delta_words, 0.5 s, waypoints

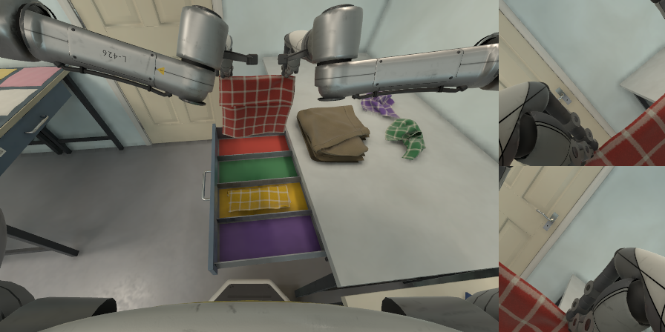R 112 258 557, -3 91 41, -16 -41 90, 0, tips 18 45 134, 25 52 135, 7 53 136, -11 52 131. L -66 258 543, -3 91 41, -2 41 -91, 0, tips 19 -53 132, 27 -58 137, 6 -48 133, -11 -52 132. Base. Head 0 52. Camera 1375, 0 79 62, 100 0 0

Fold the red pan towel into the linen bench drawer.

R right 1 down 1 tipaway 0 open 1t503529486i495482492m498490494r500500500 L right 1 away 1 ccw 1t502478488i493523490m500504498 B502501526
